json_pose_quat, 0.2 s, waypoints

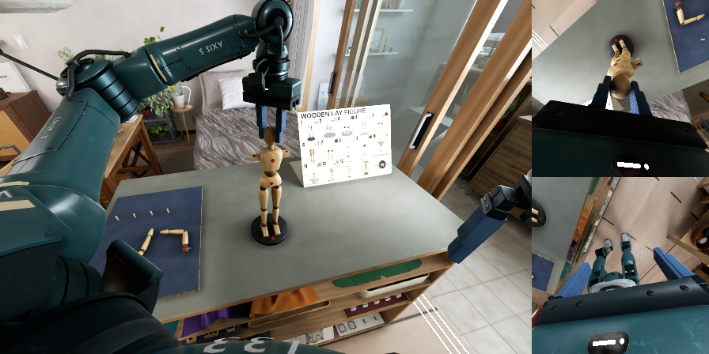R 326 -133 363, 0 0 -100, 0 -100 0, 110. L 480 260 352, 1 -1 -100, -1 100 -1, 33. Base. Head 31 38. Camera 103 45 571, 67 41 -62, 52 -86 0
{"right": {"position": [0.326, -0.133, 0.363], "rotation": [0.001, -1.000, 0.000, 0.000], "gripper": 0.110}, "left": {"position": [0.480, 0.260, 0.352], "rotation": [0.005, -0.004, 1.000, -0.003], "gripper": 0.033}, "base": [0.000, 0.000, 0.000], "head": [0.545, 0.671]}

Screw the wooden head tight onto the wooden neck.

{"left": {"gripper": 0.047}}
